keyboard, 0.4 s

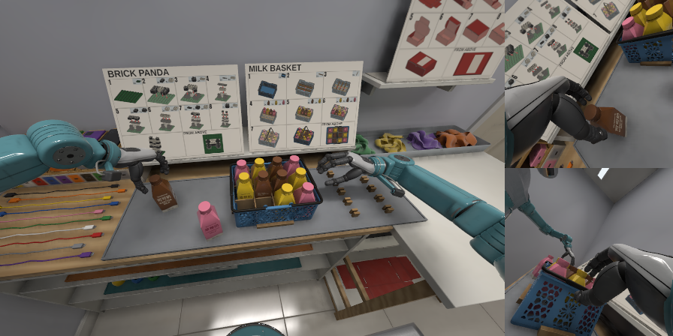R 228 380 359, -83 55 -10, -55 -82 14, 44, tips 15 17 124, 21 76 126, 4 76 125. L -292 374 340, 0 100 0, -34 0 -94, 66, tips 15 -6 125, 21 -86 126, 4 -87 126. Camera 515, 0 69 72, 100 0 0

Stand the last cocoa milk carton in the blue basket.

L> a1 f1 w1 x20 thumb 0 -5 0 index 0 6 0 middle 0 7 0
